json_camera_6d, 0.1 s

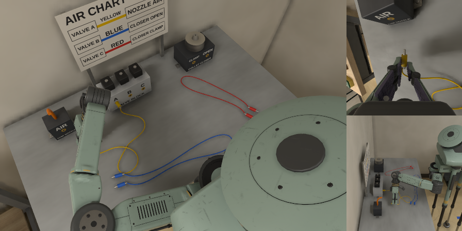R -333 103 911, -41 63 66, 77 -14 62, 12. Base. Camera 1779, 1 -50 -87
{"arm": {"position": [-0.333, 0.103, 0.911], "rotation": [-0.478, -0.765, 0.431, 0.775, -0.136, 0.618], "gripper": 0.012}, "base": [0.000, 0.000, 0.000]}

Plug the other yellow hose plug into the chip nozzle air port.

{"arm": {"position": [-0.371, 0.106, 0.918], "rotation": [-0.557, -0.727, 0.401, 0.715, -0.174, 0.677], "gripper": 0.007}, "base": [0.000, 0.000, 0.000]}
